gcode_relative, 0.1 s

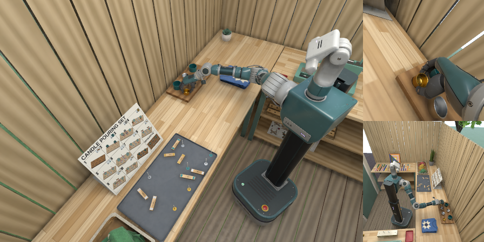R 186 -722 54, 16 -8 -98, 78 -60 18, 36, tips 15 20 124, 24 71 125, 6 71 125, -10 43 56, -22 42 51. Base. Camera 809 226 1187, -31 -53 -79, -82 58 -6

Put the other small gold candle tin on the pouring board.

G91 G1 X0.3 Y-0.6 Z-1.1 A1.6 B1.7 C0.0 S21.0
